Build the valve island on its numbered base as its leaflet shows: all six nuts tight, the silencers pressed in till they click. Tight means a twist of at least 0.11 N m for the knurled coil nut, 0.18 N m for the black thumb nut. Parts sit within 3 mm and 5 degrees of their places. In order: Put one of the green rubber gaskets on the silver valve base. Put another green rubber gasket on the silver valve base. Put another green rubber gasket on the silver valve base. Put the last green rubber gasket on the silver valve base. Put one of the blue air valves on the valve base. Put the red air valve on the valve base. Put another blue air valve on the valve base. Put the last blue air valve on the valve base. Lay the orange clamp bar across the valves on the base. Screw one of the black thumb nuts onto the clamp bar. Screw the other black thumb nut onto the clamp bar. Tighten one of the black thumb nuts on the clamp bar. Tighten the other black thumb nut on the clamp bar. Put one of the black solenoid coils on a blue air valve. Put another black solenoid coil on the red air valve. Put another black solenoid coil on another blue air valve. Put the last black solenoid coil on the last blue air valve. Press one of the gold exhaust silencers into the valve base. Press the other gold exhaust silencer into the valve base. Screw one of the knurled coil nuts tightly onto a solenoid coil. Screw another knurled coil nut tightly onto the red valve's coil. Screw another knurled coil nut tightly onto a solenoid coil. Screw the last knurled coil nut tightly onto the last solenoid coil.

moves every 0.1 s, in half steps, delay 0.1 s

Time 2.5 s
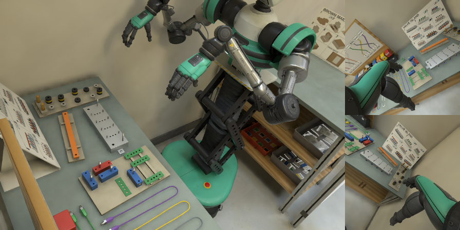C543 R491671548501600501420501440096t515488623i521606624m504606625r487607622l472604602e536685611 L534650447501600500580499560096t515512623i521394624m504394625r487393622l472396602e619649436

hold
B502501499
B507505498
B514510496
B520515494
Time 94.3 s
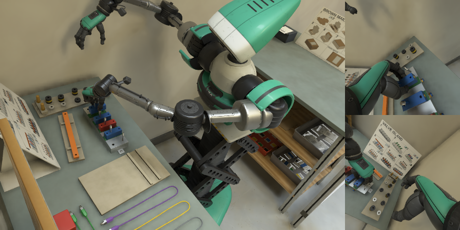C543 R442669526500600499420499440079t515500624i524594625m506594626r490541566l479539559e518653596 L455717484500600499562499422019t516470624i523436625m507436625r490457556l478458551e540661423

hold
hold
Lt500487496m499508497
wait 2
L500500500501500501500
L500502497501502501500
L500502497501504501500
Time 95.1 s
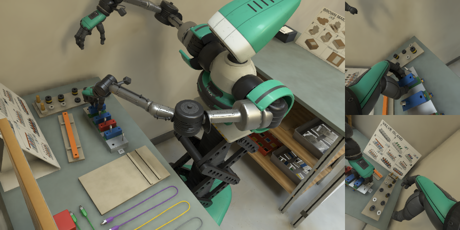C543 R442669526500600499420499440079t515500624i524594625m506594626r490541566l479539559e518653596 L454718483499600499561500421020t515470624i523436625m506436625r490457556l478458551e541661423

L501502499
L501506501
L500510500
L500514500
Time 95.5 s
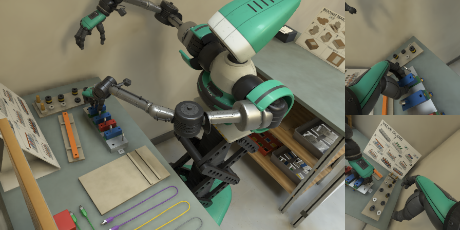C543 R442669526500600499420499440079t515500624i524594625m506594626r490541566l479539559e518653596 L454719483499600500561500420020t515470624i523436625m506436625r490457556l478458551e541662423

L501514499
L501514499
L500510500
hold
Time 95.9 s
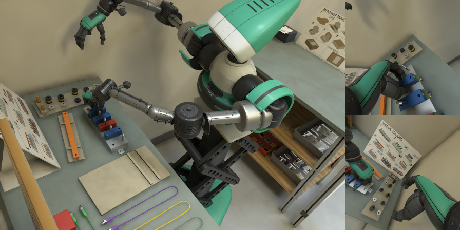C543 R442669526500600499420499440079t515500624i524594625m506594626r490541566l479539559e518653596 L454722483499600500561500420020t515470624i523436625m506436625r490457556l478458551e541664424

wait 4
Lt500493498i500503499m500504498
L501498499t500501500i500501500m500501500
Li500499500m500499500
Lt500501500i500498500m500498500
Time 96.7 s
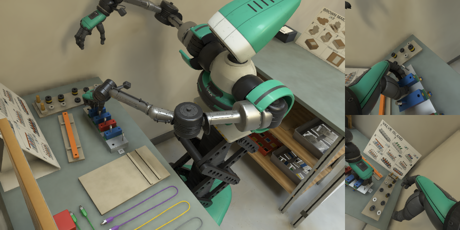C543 R442669526500600499420499440079t515500624i524594625m506594626r490541566l479539559e518653596 L455722483499600500561500420022t515472624i524435625m506435625r490457556l478458551e541664423

Lt500502500i500498500m500498500
Lt500503500i500497500m500497500
Lt500504500i500496500m500497500
Li500497500r500501502l500501501
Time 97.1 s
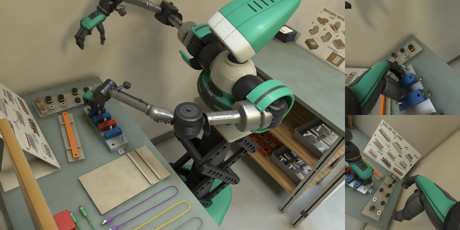C543 R442669526500600499420499440079t515500624i524594625m506594626r490541566l479539559e518653596 L455722483499600500561500420028t515475624i524432625m506432625r490457556l478458551e541664423

R500500500t500504500i500497500m500498499 L500498500t500501500i500499500r500503503l500502505
R499506493t500509500i500492500m500492499 L500490500r500502506l500501504
R497516484499502499500t500513500i500488500m500488500 L500478500r500501504l501502504
R493526474t500512500i500488500m500488500 L500460500l501501504
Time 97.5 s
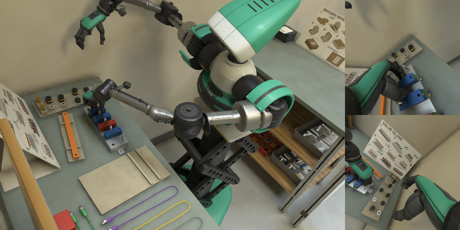C543 R442670526500600499420499440068t515505624i524588625m506589625r490541566l479539559e518653595 L455721483499600500561500420031t515476624i524431625m506431625r490460560l478460555e541663423

R489532467497504500500t500511500i500488500m500488500 L500444500r500500502l501501504
R485542460497506500500t500510500i500488500m500488500 L500436497501498501500r500500502
R484550452497506500500t500509500i500495500m500494500 L500440492501494501500r500500502
R482554447496506498500t500502500i500495500m500495500 L496460474503482500500r500500502l500500501
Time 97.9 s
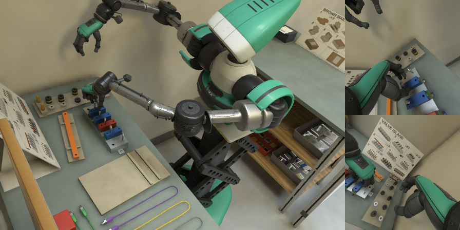C543 R440678519501600497418499443039t515519624i524573625m506573625r490541566l479539559e514652593 L455710483499600500561501421030t515476624i524431625m506431625r490459563l479461559e541657420

R481556442494506500500t500502500i500497500 L493484453503468500500r500500502
R479558441494506500500i500498500m500499500e469494477 L491506436504456502500r500500502
R481560442496508498500t501513497i499494498m500494498r500500498l500500499e469490471 L488516427505450503500e520498444
R481558442496508498500t500501500i500499500m501500500r500499500l500500501 L487522423507448502500
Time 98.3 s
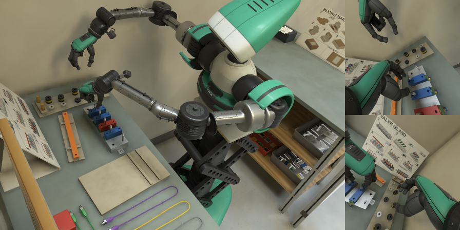C543 R435690507502600494416498446033t515522624i524570625m506570625r490541566l479539559e508651588 L453707473497600502578503438030t515476624i524431625m506431625r490460566l479461559e544654411

R479558444496508501500t501509498i499495499m500495499r500500499l500500499 L490526423507446502500
R479558444496506501500t499496501i500503501m500502501r500500501l500500501 L487518423507446502500
R481558442494506500500 L489522424507446502500
R481558442494508500500 L489522424507446499500
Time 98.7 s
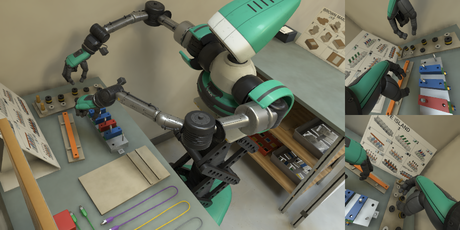C543 R431702496502600492413498451024t515528623i523567625m506568625r490540566l478539559e500651580 L450712457495600505596506472030t515476624i524431625m506431625r490460566l479461560e547654403

R480558445496508498500 L489522424507446499500
R482556447496506498500 L487522423507446499500e508498491
R480552448496506498500 L487522423507446499500e507500493
R484544455496506501500 L488520427508448500500e499504499
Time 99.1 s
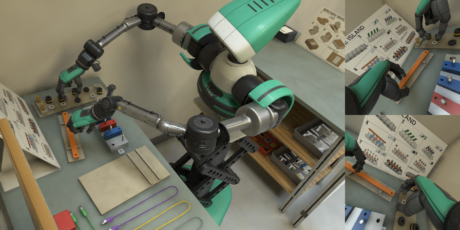C543 R427714484503599488411498455030t515525624i523570625m506569625r490541566l478539560e493652570 L447717442493599508599506510030t515476624i524431625m506431625r490460566l479461560e549654400

R488538463496506501500 L491522433507452499500
R492528473 L493514447506462500500
R493520480 L495508467503476500500
R496510490500502500500 L498504483501488499500
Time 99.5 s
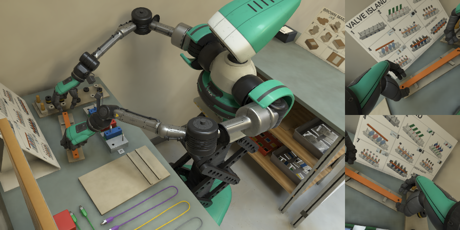C543 R425721477503599486409497458030t515525624i523570625m506569625r490541566l478539560e490654564 L445720429490599511592505539030t515476624i524431625m506431625r490460566l479461560e549656400

hold
hold
hold
hold
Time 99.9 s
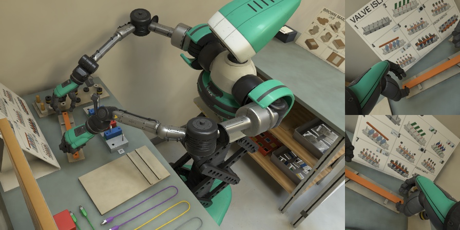C543 R424722476503599486409497459030t515525624i523570625m506569625r490541566l478539560e490654563 L444721428490599511590504542030t515476624i524431625m506431625r490460566l479461560e549656401

R499508501 L500508503
R499520501 L500520503
R499532501 L501532504500502500500
R500536500 L501536501
R500532500 L500532500
